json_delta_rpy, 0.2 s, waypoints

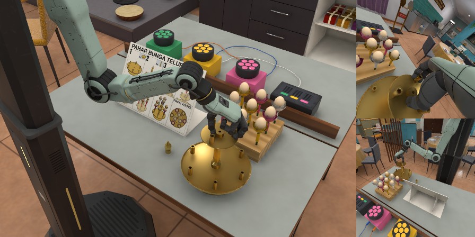R 342 -464 247, 1 1 -100, 62 -79 0, 56, tips 20 19 149, 33 94 150, 6 94 150, -13 51 67. Base. Camera -371 -978 1060, 52 54 -66, 72 -69 0

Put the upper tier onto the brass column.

{"arm": {"position": {"x": 1.4, "y": -0.1, "z": -3.1}, "rotation": {"roll": -0.3, "pitch": 0.4, "yaw": 0.5}, "grip": 0.37, "thumb": {"thumb_x": 1.1, "thumb_y": 17.8, "thumb_z": -2.7}, "index": {"index_x": -3.1, "index_y": -8.2, "index_z": -0.9}, "middle": {"middle_x": 1.5, "middle_y": -8.5, "middle_z": -1.9}, "ring": {"ring_x": 0.0, "ring_y": -0.4, "ring_z": 0.2}}, "base": {"forward": 0.1, "left": 0.0, "turn_left": 0.0}}
